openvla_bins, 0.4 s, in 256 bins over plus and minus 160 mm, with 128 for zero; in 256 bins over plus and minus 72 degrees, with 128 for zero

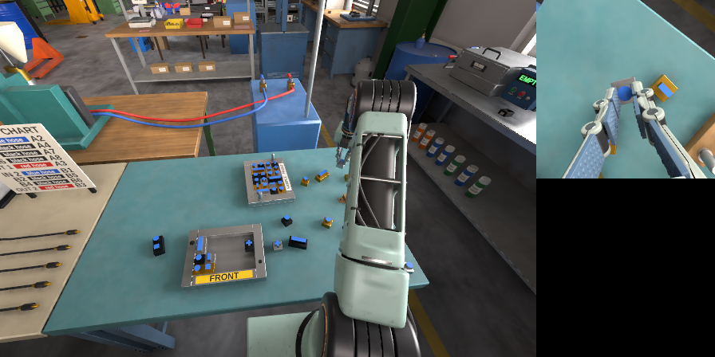R 324 -85 929, 13 53 84, 85 38 -37, 17. Base. Camera 702, 0 -69 -72

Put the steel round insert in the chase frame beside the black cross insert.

66 162 84 128 118 118 15 128 128 128
